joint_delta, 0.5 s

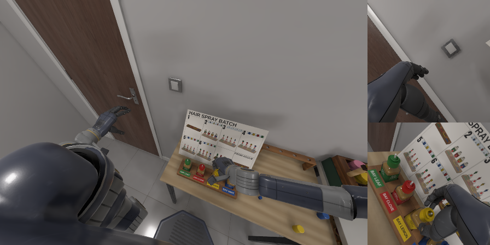R joints 34 75 -123 114 24 -54 79, 379 -37 109, -4 0 -100, 86 50 -4, 38, tips 15 20 124, 23 73 125, 6 73 125, -10 40 62, -21 40 57. L joints 95 6 -18 114 78 -81 -58, 365 452 293, 71 1 -71, -71 -1 -71, 96, tips 15 12 123, 21 -106 124, 4 -106 125, -13 -107 122, -28 -104 102. Torso joints 733. Base. Camera 105 31 732, 62 26 -74, 39 -92 0

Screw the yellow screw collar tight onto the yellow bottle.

R387738326406702985209501t500499500i500500500m500500500r500500504l500499503 L500500500502500499502500 B500500500
